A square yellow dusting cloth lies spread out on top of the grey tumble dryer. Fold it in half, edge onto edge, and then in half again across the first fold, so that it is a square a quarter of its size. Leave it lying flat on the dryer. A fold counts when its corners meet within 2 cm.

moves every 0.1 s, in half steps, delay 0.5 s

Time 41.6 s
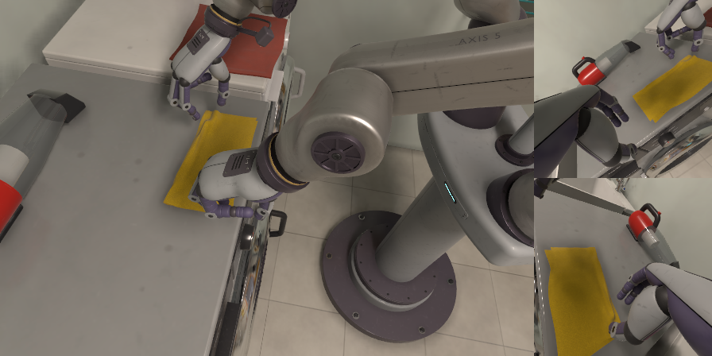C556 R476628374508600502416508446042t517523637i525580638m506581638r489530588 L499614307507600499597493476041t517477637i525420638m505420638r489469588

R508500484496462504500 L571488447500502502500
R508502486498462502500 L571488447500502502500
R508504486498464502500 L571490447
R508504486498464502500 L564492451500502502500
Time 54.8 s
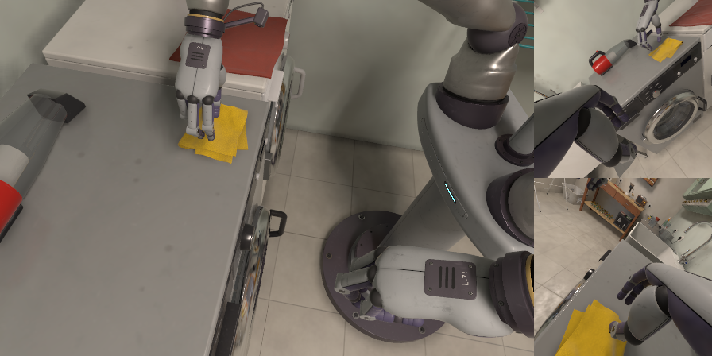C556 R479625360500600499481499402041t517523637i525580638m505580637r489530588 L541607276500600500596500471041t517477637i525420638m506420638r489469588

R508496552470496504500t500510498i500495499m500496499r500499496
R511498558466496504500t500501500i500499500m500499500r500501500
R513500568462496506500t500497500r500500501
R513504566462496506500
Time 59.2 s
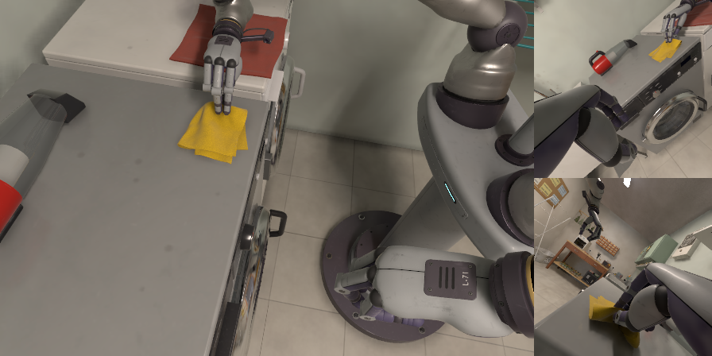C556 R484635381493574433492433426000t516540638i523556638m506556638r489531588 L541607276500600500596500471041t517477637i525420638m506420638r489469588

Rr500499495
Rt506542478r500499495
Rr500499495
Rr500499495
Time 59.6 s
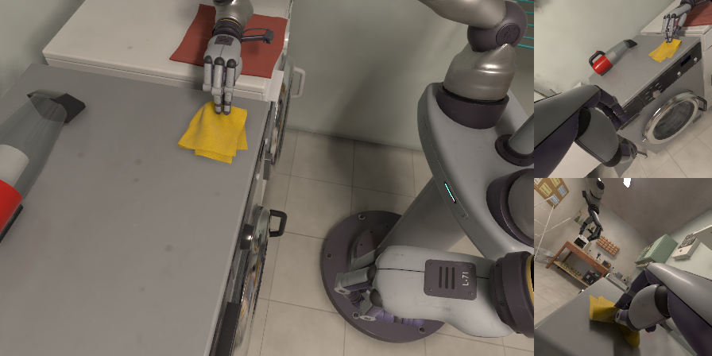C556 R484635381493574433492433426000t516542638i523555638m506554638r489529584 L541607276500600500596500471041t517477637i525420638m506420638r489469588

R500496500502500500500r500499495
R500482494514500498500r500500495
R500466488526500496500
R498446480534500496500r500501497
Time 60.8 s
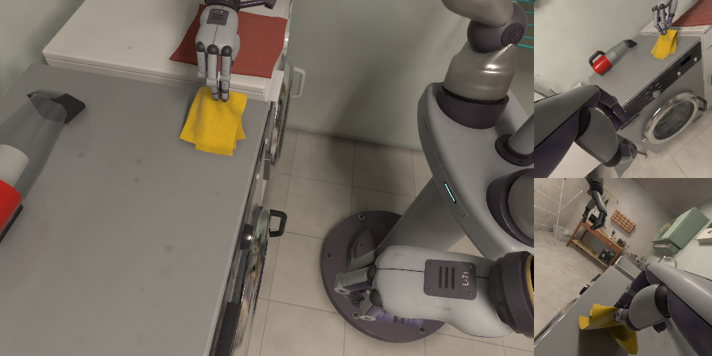C556 R483619376495592462488461408000t516542637i523555638m506554638r489528570 L541607276500600500596500471041t517477637i525420638m505420638r489469588

R512498494520530494500
R510500498514532494500
R508502498512534494500
R508500498510536494500
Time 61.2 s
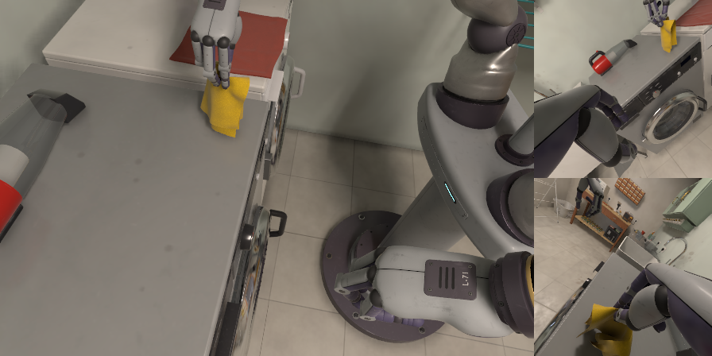C556 R484610374497599486476486404000t516542637i523555638m505554638r489528570 L541607276500600500596500471041t517477637i525420638m506420638r489469588

R508500498510536494500
R508500498510536494500
R508502498508536494500
R508500500504536496500
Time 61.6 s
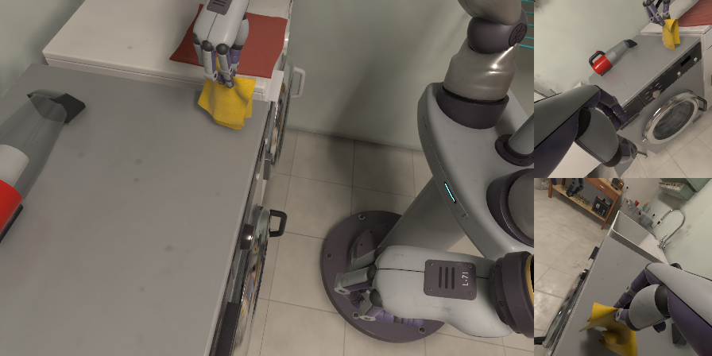C556 R487609373501600501451502413000t516542637i523555638m505554638r489528570 L541607276500600500596500471041t517477637i525420638m505420638r489469588

R508498500502536498500
R508500500502536500500
R508502500500536500500
R508500500500536500500
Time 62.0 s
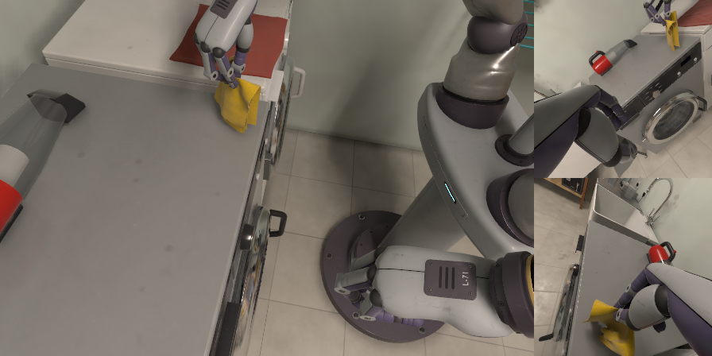C556 R489609373507600507430510429000t516542637i523555638m506554638r489528570 L541607276500600500596500471041t517477637i525420638m505420638r489469588

R508500500500536500500i498477489
R508500500500536502500
R508500500500536500500
R508500500500536500500
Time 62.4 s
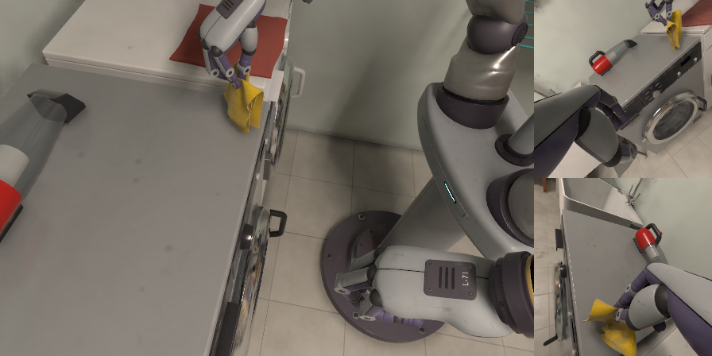C556 R491609373509599505414511451000t516542637i523555638m506554638r489528570 L541607276500600501596500471041t517477637i525420638m505420638r489469588

R508500502502536500500
R510500502502536500500
R510502500500536500500
R508502500500536500500
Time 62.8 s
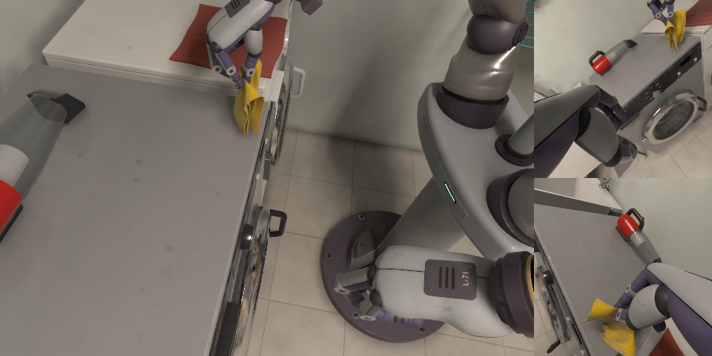C556 R493609373510599502404510475000t516542637i523555638m505554638r489528570 L541607276500600500596500471041t517477637i525420638m505420638r489469588

R508500500500534500500
R504498500500520500500
hold
R500500500
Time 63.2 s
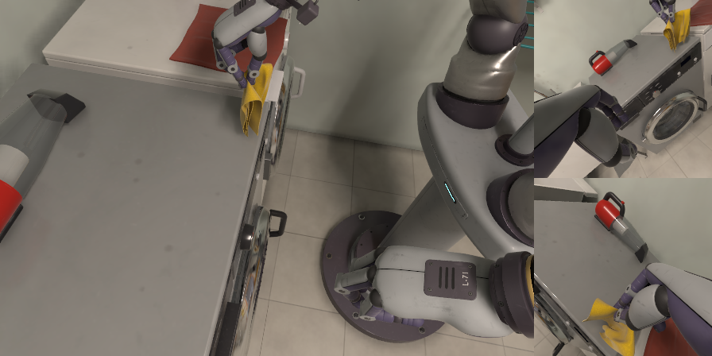C556 R495609373510599499401510502000t516542637i523555638m506554638r489528570 L541607276500600500596500471041t517477637i525420638m506420638r489469588

hold
hold
hold
hold
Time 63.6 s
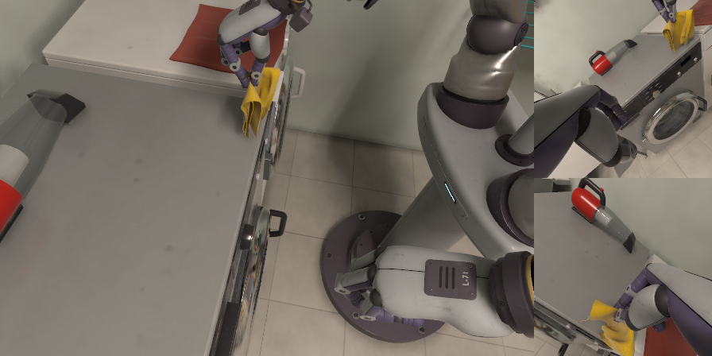C556 R495609373510599498402510517000t516543637i523555638m506554638r489528570 L541607276500600500596500471041t517477637i525420638m505420638r489469588

R500500500500502500500
hold
hold
hold
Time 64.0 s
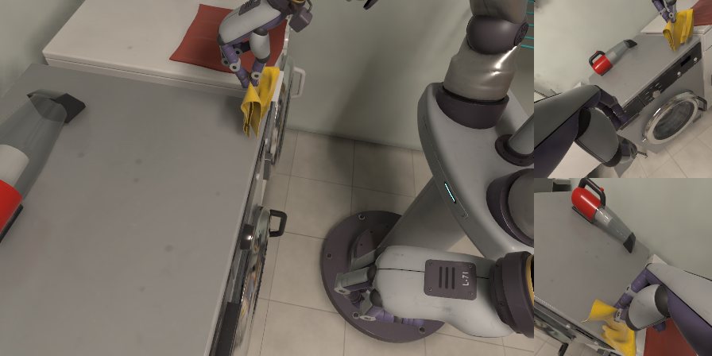C556 R496609373510599498402510517000t516543637i523555638m505554638r489528570 L541607276500600500596500471041t517477637i525420638m505420638r489469588

hold
hold
hold
hold
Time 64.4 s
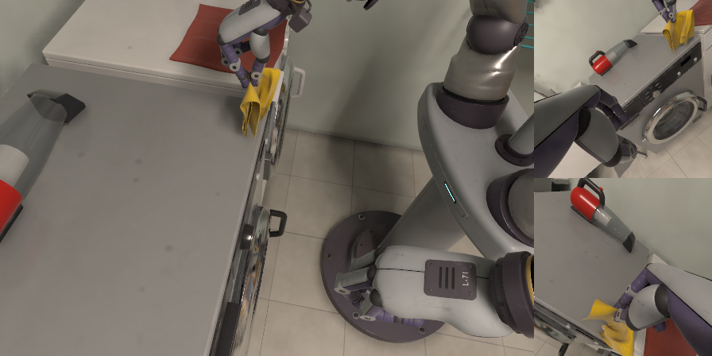C556 R495609373510599498402510518000t516543637i523555638m505554638r489528570 L541607276500600500596500471041t517477637i525420638m506420638r489469588

hold
hold
hold
hold
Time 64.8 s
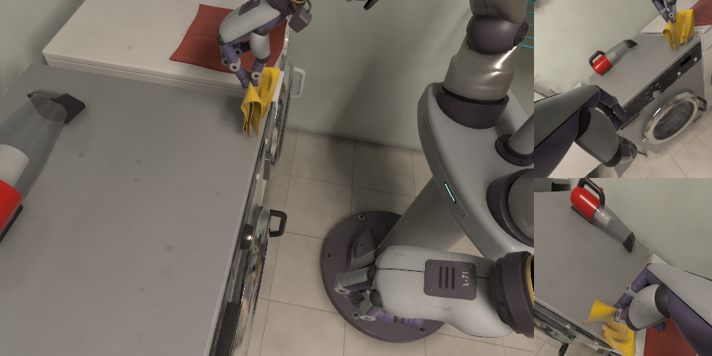C556 R496609373510599498402510518000t516543637i523555638m505554638r489528570 L541607276500600500596500471041t517477637i525420638m506420638r489469588

hold
R484504502500500490500
R468508504498500480500
R454516506494500472500
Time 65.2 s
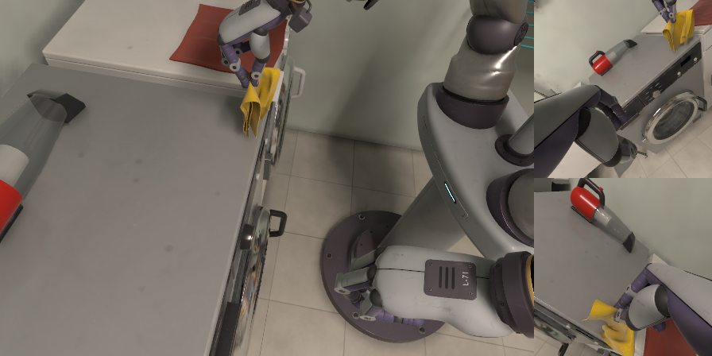C556 R496609373510599498402510518000t516543637i523555638m506554638r489528570 L541607276500600500596500471041t517477637i525420638m505420638r489469588

R448520506494500470500
R442530505496500478500
R440536505
R438544507500500500500
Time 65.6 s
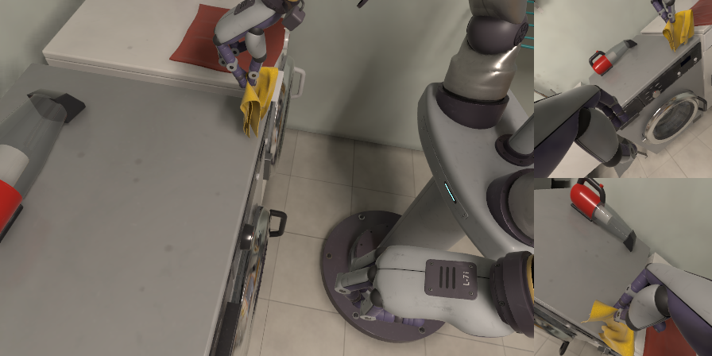C556 R492610373517598497403517518000t516543637i523555638m506554638r489528570 L540607276500600500596500471041t517477637i525420638m505420638r489469588

R440550507500500504500
R442554505502500508500
R444560505502500512500
R452556506502500514500
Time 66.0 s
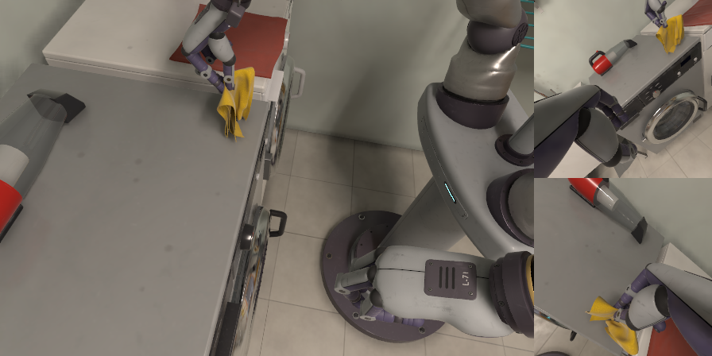C556 R481616375532594494407533517000t516543637i523555638m506554638r489528570 L541607276500600500596500471041t517477637i525420638m505420638r489469588

R458550506502500514500
R468538502502500510500
R478528502502500508500
R488514502
